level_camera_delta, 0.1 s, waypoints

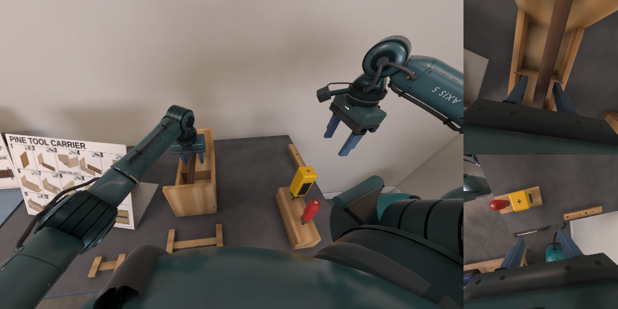R 288 295 345, 0 100 0, -11 0 99, 65. L -145 456 427, -1 99 15, 100 0 10, 50. Base. Head -26 45. Camera 592, 0 70 71, 100 0 0

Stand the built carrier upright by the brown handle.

R500500501500500499500 L500493500501500500500 B499500500 E500500
